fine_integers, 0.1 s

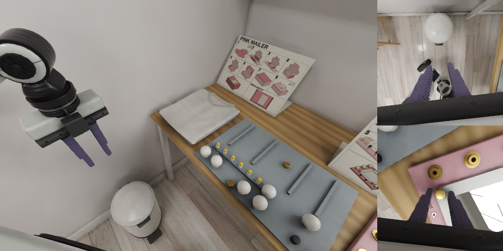R 261 -468 46, 0 0 -100, 30 -95 0, 38. L 319 303 224, 0 0 -100, 86 -51 0, 36. Base. Camera 148 19 583, 67 16 -73, 23 -97 0
26104,-46799,4607,-31052,-4721,53,3752,31934,30262,22380,27252,15628,1,3553,0,0,0

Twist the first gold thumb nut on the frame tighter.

26191,-46784,4459,-31054,-4715,50,0,31937,30257,22382,27255,15626,2,3553,-1,0,1
